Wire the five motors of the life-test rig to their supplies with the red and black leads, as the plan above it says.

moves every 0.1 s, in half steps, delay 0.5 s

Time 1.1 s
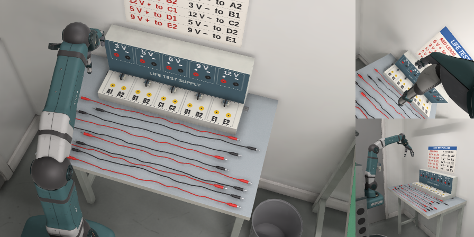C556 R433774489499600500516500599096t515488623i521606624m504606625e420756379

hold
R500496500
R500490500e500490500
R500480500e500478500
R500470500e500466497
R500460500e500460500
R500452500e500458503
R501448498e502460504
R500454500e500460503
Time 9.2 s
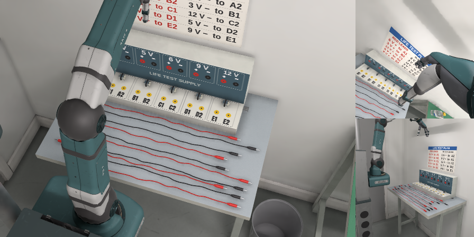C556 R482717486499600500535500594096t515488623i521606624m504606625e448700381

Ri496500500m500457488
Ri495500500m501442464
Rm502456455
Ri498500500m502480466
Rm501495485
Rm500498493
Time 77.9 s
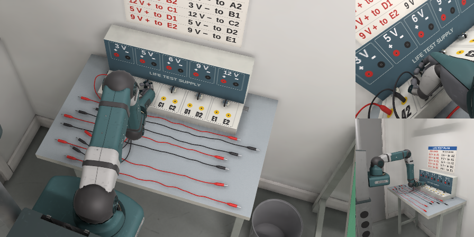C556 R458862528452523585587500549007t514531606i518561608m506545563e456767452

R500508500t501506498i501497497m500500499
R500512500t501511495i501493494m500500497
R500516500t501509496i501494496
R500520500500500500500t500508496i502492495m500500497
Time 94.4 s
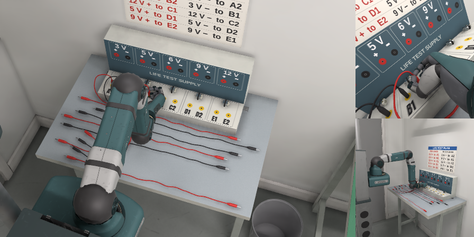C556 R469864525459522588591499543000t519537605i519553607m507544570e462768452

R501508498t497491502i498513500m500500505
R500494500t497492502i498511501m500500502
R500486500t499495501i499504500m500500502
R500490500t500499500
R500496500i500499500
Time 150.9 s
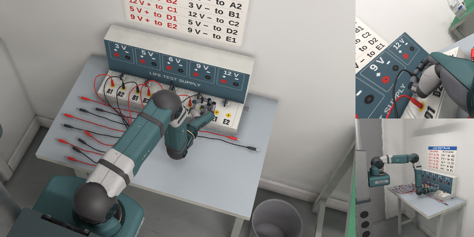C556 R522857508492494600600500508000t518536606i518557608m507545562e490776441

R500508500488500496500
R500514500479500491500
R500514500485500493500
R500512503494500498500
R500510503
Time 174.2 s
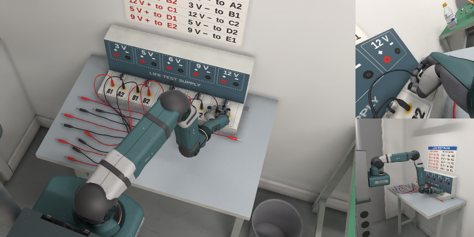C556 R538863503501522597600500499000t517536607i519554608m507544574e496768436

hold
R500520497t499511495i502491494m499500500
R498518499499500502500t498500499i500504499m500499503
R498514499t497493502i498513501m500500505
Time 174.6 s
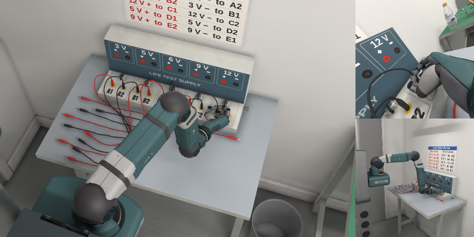C556 R538864504501522598600499499000t520537605i520552607m507544570e496770436

R498508499t497491502i498514501m500500505
R500494500t497492501i498512501m500500502
R497488500i500504500m500500502
R499492502t500499500m500500501
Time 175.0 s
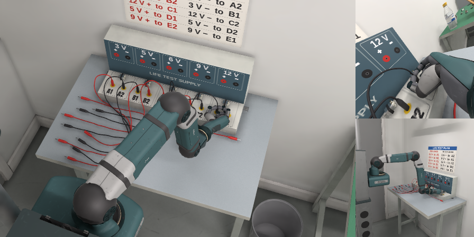C556 R538864504501522598600499499000t520536605i519552607m506544568e496770436

R500496500t500501500i500498500
hold
hold
hold
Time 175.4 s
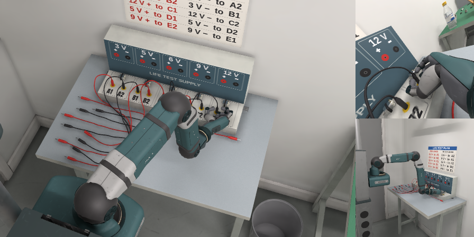C556 R538864503501522597600500499013t517527607i517567608m506543573e496770436

R500496500
R500490500t501504500i501495500
hold
R500500500i501495500
Rt500502500i500495500
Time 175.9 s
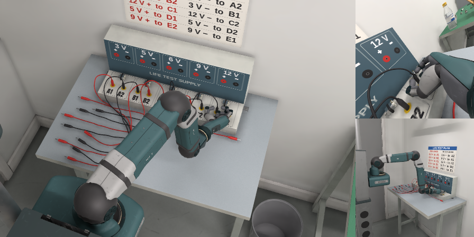C556 R538863503501522597600500499012t517528607i517566608m506543574e496769436

R500502500t500502500i500495500
R500502500t500502500i501495500
Rt500503500i501495500
Rt500503500i501495500
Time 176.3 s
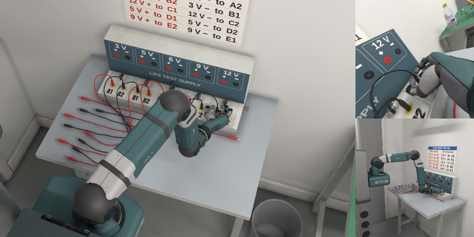C556 R538862503501522597600500499008t518530607i518563608m506543574e496768436

Rt500504500i500495500
R500504500t500501500i500500499
R500508500t500505497i501494496m500500499
R500512500t501512493i502488492m500500497
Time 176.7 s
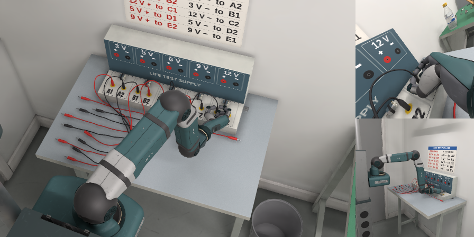C556 R538863503501522598600500499002t518533607i519557608m506543574e496768436

R501516498t502517489i504483488
R500522497t501517489i503483488m500500497
R498526499t501517489m500500497
Rm500500497
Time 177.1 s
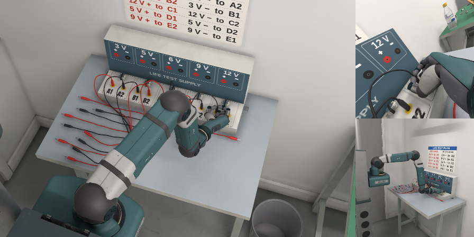C556 R538863503501522598600500499000t518535607i519553609m506543574e496768436

Rt500517490i503484489
Rt499511494i502491493m500499500
R498520499t497500499i499504499m500500503
R497518498t497493502i498513501m500500505
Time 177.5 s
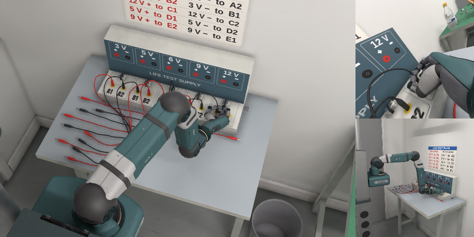C556 R538864504501521598600499499000t520537605i520552607m506544571e496770436

R497512498499500502500t496491501i498514501m500501505
R500494500t497492501i499512501m500500502
R500484500t499496500i500504500m500500501
R500490500t500499500
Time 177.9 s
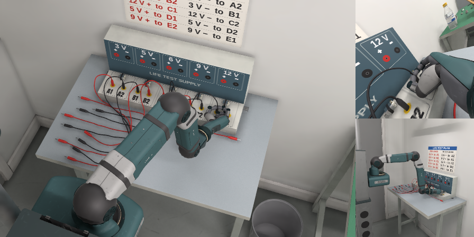C556 R538864504501522598600499499000t521536605i519552607m507543569e496770436

R500496500t500501500i500498500
hold
hold
hold
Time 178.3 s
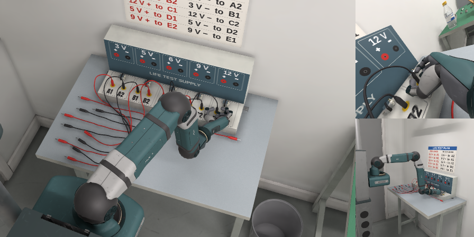C556 R538865503501523597600500499014t517527606i517568608m507544574e496770436

R501494483498502499500t500499500
R503488467494504498500t500502499i500497499m500500499
R505486464485502493500t501500500i500499500m499500500
R507486468478500489500t501503499i501496499m500500499
R508490473473498487500t500500501i500500501m500500501
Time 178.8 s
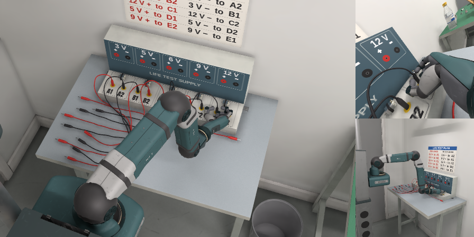C556 R537864503501523597600500499012t517528606i518566608m507543574e496769436

R509492479470496487500i500501500
R509494482467494487500t500499500
R511496483467494487500
R511496486467492487500
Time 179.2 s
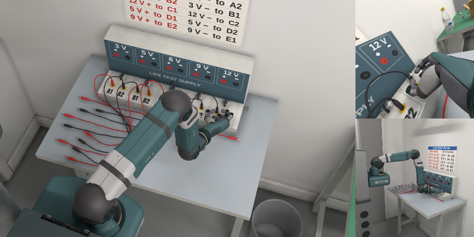C556 R538862498503528596600497498011t517529606i518565607m506543574e497765434

R509498484466490489500
R508498486467490490500
R510496487468488489500
R511496488468488489500
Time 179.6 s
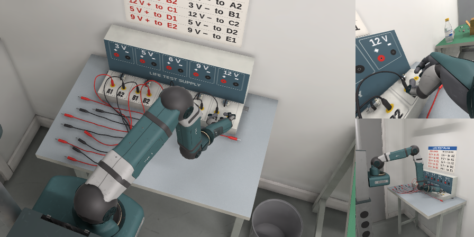C556 R540861492504548588599488502011t517529607i518565608m506543574e497756430

R511498486467486490500
R511500486467486490500
R511498486469486491500
R510498487469484491500
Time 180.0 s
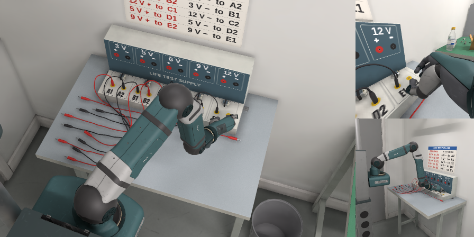C556 R542861488504570572597480514011t518529606i518565607m506543574e496747426

R510496487469482491500
R510498487469482494500
R511498486469482494500
R511500486472480494500
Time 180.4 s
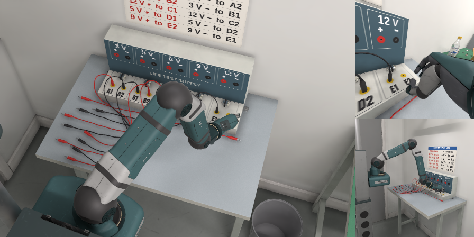C556 R544862484503585553593478529011t518529606i518565607m506543574e496742423

R513502487472480494500
R513504487471478495500
R511506488472478497500
R508512489475480496500
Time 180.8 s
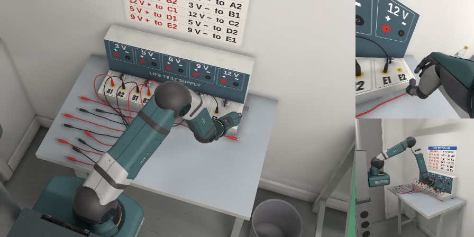C556 R546861481502594535588481544011t518529606i518565607m506543574e495739421

R508518489480482497500
R507528490484486498500
R505536494488490499500
R502534497493494500500
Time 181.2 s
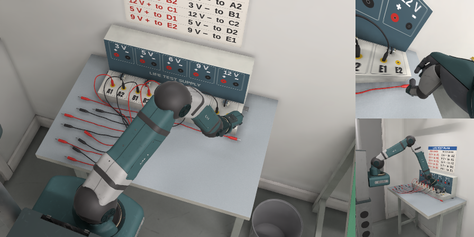C556 R549862477503599515579489560011t518529606i518565607m506543574e495737419

R501524498
R500512500
hold
R500502500
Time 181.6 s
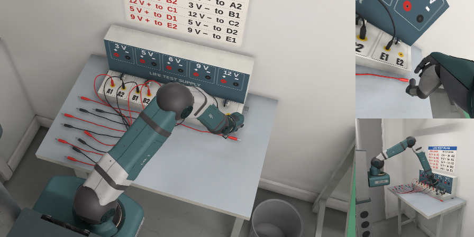C556 R550866474504600499570498571011t518529606i518565607m506543574e497740420

hold
hold
hold
R500490500t498489501i498512500
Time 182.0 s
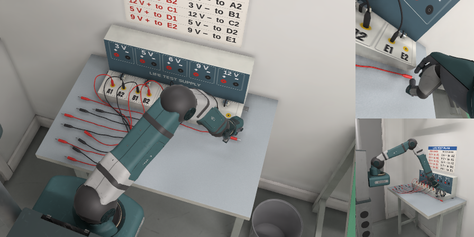C556 R551872474504600496568500573011t518529606i518565607m506543574e498744421

R500480500500498500500t497484509i497521513
R500472497494494498500t498478517i497531518
R499470494490486497500t500470515i500527513
R501478488486482495500t500475508i501515503
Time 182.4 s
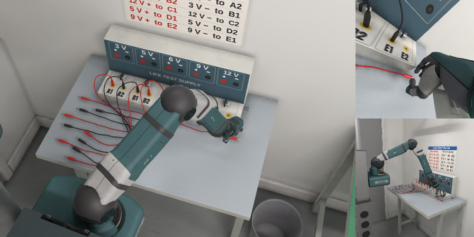C556 R551872474504600496568500573011t518529606i518565607m506543574e499744421

R501490486484478495500i501507498
R501498486481476495500t499494499i500503499
R501498486482476494500
R501498486484476495500
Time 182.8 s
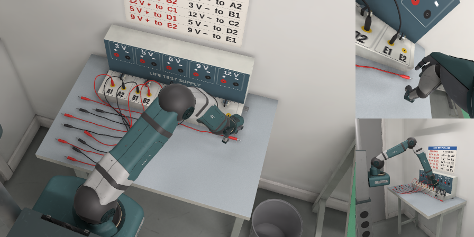C556 R551867474505600494566501575045t516509620i514595625m506543574e497741420

R501500486484476495500
R503508487484476495500
R500518487485478496500
R499530492491486498500
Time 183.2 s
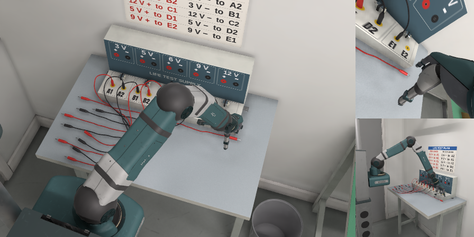C556 R551865470511598483552509585070t515488623i515604624m506543574e496738419

R499536494
R501530498
R500522500500500500500
R500516500
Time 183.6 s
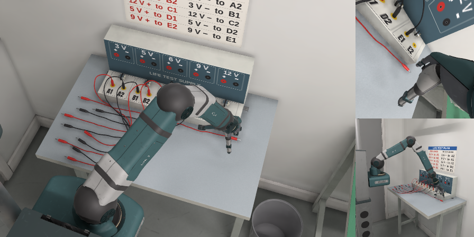C556 R552866467519595474537518591072t515488623i515605624m506543574e497738418

R498516499
R497510490
R495504481498500499500
R494500475
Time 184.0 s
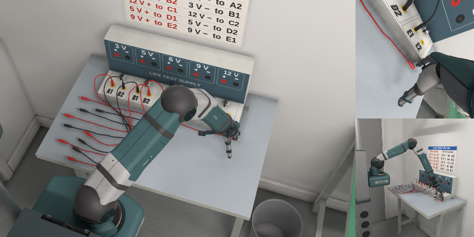C556 R552873466520594472533521592072t515487623i515605624m506543574e499743420

R491500476500498497500
R491500476
R494500475
R495500476498500499500
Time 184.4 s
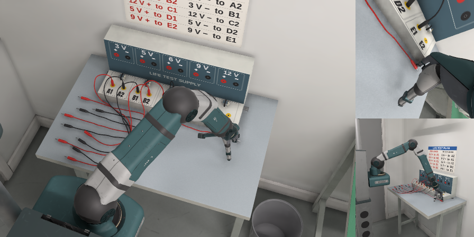C556 R551875464520594471533521592072t515487623i515606624m506543574e500745421

R494500478
R497496485
R498490493
R500474497
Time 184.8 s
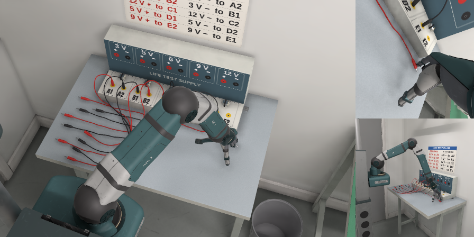C556 R549875459522593471533521592072t515487623i515606624m506543574e500742419

R500458500
R500452500
R500458500
R500474500500500500500
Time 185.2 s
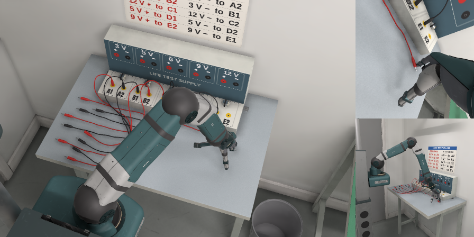C556 R548875455522593471533521592072t515487623i515606624m506543574e500741417

hold
hold
hold
R500506503503504500500t500515502i500489502
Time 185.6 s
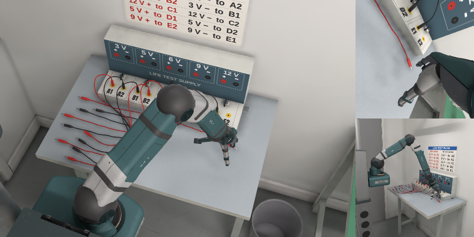C556 R548866455523593471533521592072t515487623i515606624m506543574e497735415

R501512508507510500500t500516501i500489502
R502518514512516501500t500514499i500488501
R502524517515520504500t500509493
R500528520516522505500t501511487i500498498
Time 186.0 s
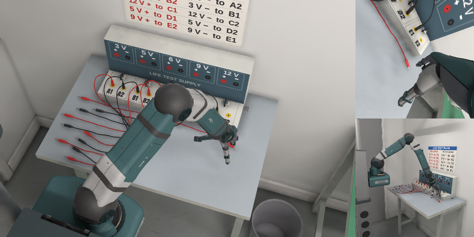C556 R548864455523593471533521592072t515487623i515606624m506543574e496733414

R501530521519524505500t501510484i500495490
R503530520519522505500t501511488i500491485
R501528518518520503500t501512494i501490484
R501522516515516504500t501510498i501490490
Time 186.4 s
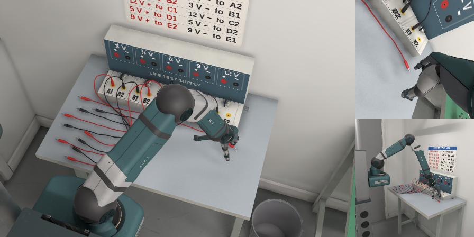C556 R548868458518595476543515589046t515506622i515590627m506543574e497736416

R500518513512512501500i502490496
R501512508509508502500t501505500i501490499
R499508504506506502500t499497500i500498499
R500504503t500502498i501494497m500500498
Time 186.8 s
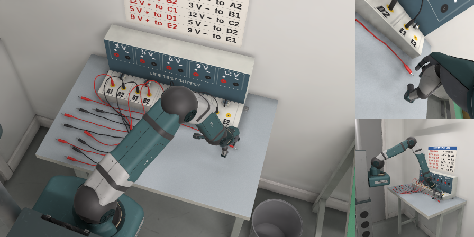C556 R549874462512598485555506583030t516518608i515581614m506543574e499741418

R499502502t500500499i501496500m500501500
R500500500500500500500t500502500i500496501
Ri499500501m500500501
Rt501507498i501493497m500500498
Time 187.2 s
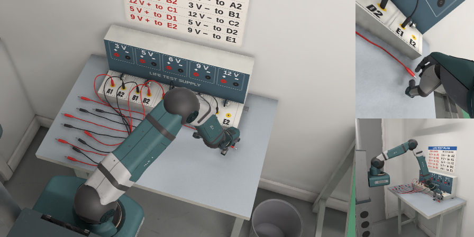C556 R549877465510599491563501578015t517527607i517569608m506543574e500745420

Rt500502500i500499500m500499500
Rt501504499i501495499m500500499
Rt500498502i499503502m500500501
R499500502t500498501
R498500503503504502500
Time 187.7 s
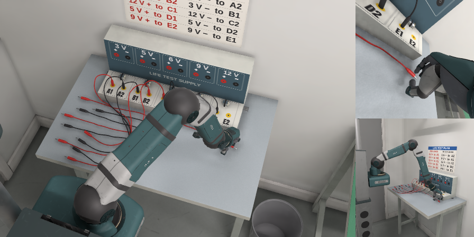C556 R549878465510599492563500577013t517527606i517566608m506544574e501745420

R495500504505510506500i500501500
R494500505507514508500
R492500507508514509500
R494500505505510506500
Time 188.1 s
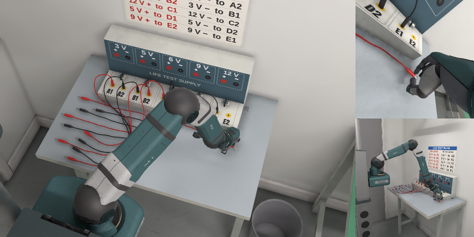C556 R549878465510599492563500578008t518531606i518563607m506544573e501745420

R496500505505506504500
hold
R500500500
hold
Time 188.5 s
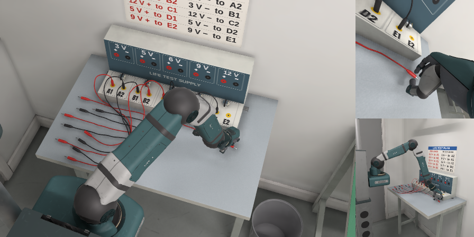C556 R548878466505600496569500573011t517529606i518565608m506544574e500745420

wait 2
R508512506502504504500
R513522513504508505500
R512524511
R508518506t500505500i500495500
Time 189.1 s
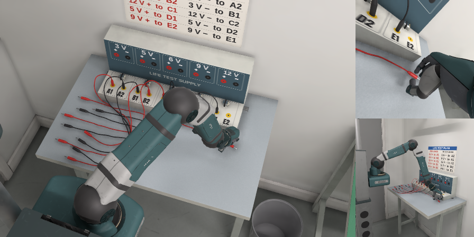C556 R547878467502600498572500570011t517529606i518565608m506544574e500745421

R503512502
R502508501i500495500
Rt500502500i500495500
hold
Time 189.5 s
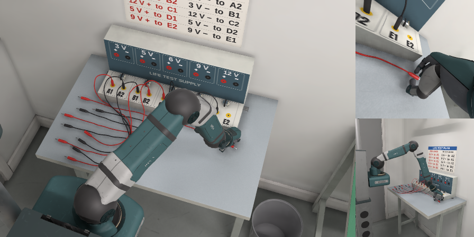C556 R549881469500600500574500567011t517529606i518565608m506544574e501748421

Rt500502500i500496501
Rt500499500i500500501
Rt501504497i501495497m500500499
R497508498t501510494i502490494m500500497
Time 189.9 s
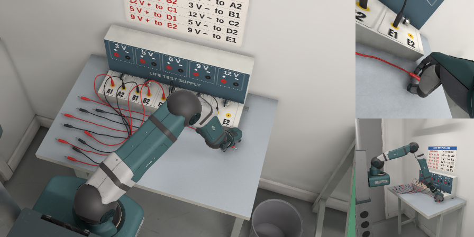C556 R550883470500600500574500567004t517533606i518560607m506544574e502751422

Rt502514492i503486492
Rm500500497
R498504499t502513494i503487493m500500497
R497496498i503486493m500500497
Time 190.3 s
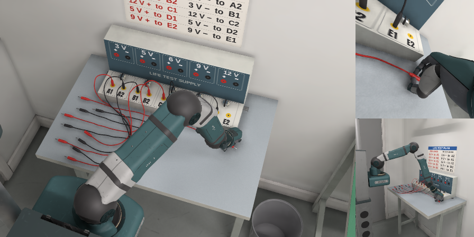C556 R550883470500600500574500567002t517534607i518558608m506544574e502751422

R497488498m500500497
R498468499m500500497
R499450502503502500500
R500434507510508500500i503487491m500500497
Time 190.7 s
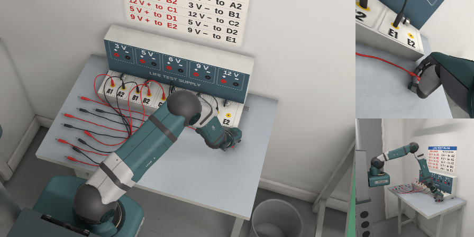C556 R549883470500600500574500567000t518537604i519556606m507544570e502751422

R500426513517514501500
R501440516523520500500
R501460516527522501500m500501498
R501476516529522502500
